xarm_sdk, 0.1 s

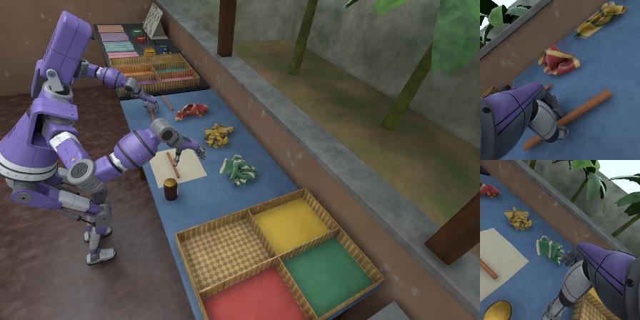R 519 -441 263, 0 0 -100, 98 17 0, 96, tips 15 -12 123, 21 106 124, 4 106 125, -13 107 122. L 533 370 15, 0 1 -100, -100 10 0, 20, tips 15 -29 124, 21 -63 125, 4 -64 125, -12 -62 122. Base. Camera 257 -1255 1025, 41 63 -66, 88 -45 11
right.set_servo_cartesian([519.1, -441.2, 262.7, 179.9, 0.2, 100.0])
right.set_gripper_position(850)
right.move_thumb(15.1, -12.0, 123.1)
right.move_index(21.1, 105.7, 124.2)
right.move_middle(4.0, 106.3, 125.3)
right.move_ring(-12.5, 106.8, 121.6)
left.set_servo_cartesian([532.5, 370.4, 14.9, -180.0, 0.3, -95.6])
left.set_gripper_position(179)
left.move_thumb(15.2, -28.6, 124.3)
left.move_index(20.8, -63.2, 125.3)
left.move_middle(4.5, -64.4, 125.5)
left.move_ring(-12.4, -61.8, 121.9)
base.move(0.0, 0.0, 0.0)

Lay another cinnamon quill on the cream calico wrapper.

right.move_thumb(14.9, -11.9, 123.1)
right.move_index(21.1, 105.6, 124.3)
right.move_middle(3.9, 106.2, 125.3)
right.move_ring(-12.6, 106.7, 121.6)
left.set_servo_cartesian([532.6, 370.5, 14.8, -179.9, 0.4, -95.6])
left.set_gripper_position(111)
left.move_thumb(15.2, -32.6, 124.3)
left.move_index(20.8, -58.8, 125.5)
left.move_middle(4.5, -59.5, 125.5)
left.move_ring(-12.4, -56.0, 121.9)
base.move(0.0, 0.3, 0.0)
